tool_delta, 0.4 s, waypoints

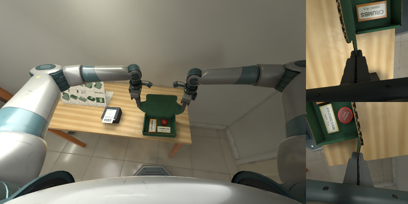R 204 583 389, -1 100 -7, 43 6 90, 2. L -100 586 430, -1 100 -7, -8 -7 -99, 2. Base. Head 0 52. Camera 1570, 0 79 61, 100 0 0

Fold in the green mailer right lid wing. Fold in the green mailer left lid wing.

R504482500500500543502 L500500500500500500501 B500500500 E495500
